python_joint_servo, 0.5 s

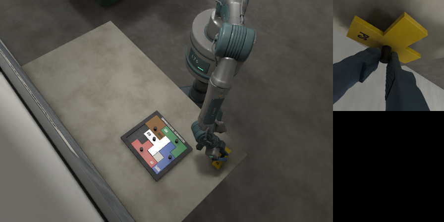R joints -34 64 94 -114 -43 35, 410 445 52, -34 52 -78, -86 -52 3, 14. Torso joints 334. Base. Camera 878 430 1103, -35 -29 -89, -74 67 7
arm.servo_j([-0.597, 1.118, 1.646, -1.982, -0.750, 0.607])
arm.gripper.move(0.014)
torso.move(0.334)
base.move(0.000, 0.000, 0.000)

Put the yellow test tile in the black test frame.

arm.servo_j([-0.596, 1.059, 1.673, -2.017, -0.766, 0.651])
arm.gripper.move(0.000)
